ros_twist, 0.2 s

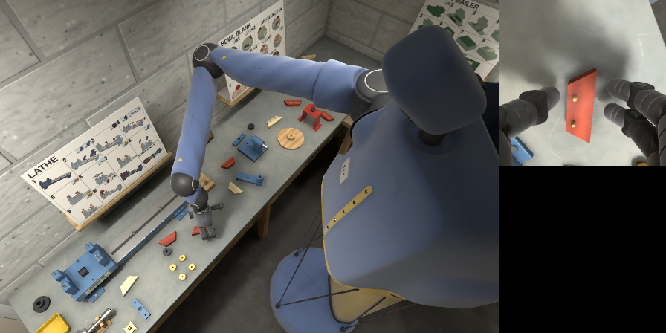R 591 -82 888, 0 0 -100, -35 94 0, 49, tips 0 -36 177, 15 35 178, -15 35 178. Base. Camera 370 380 2106, 4 -53 -84, -100 -8 0

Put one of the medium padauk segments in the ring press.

twist: {linear: {x: 0.001, y: 0.000, z: -0.050}, angular: {x: 0.00, y: 0.00, z: 0.00}}
gripper: {position: 0.048}
thumb: {thumb_x: 0.000, thumb_y: 0.000, thumb_z: 0.000}
index: {index_x: 0.000, index_y: 0.000, index_z: 0.000}
middle: {middle_x: 0.000, middle_y: -0.005, middle_z: 0.000}
cmd_vel: {linear: {x: 0.000, y: 0.000}, angular: {z: 0.00}}
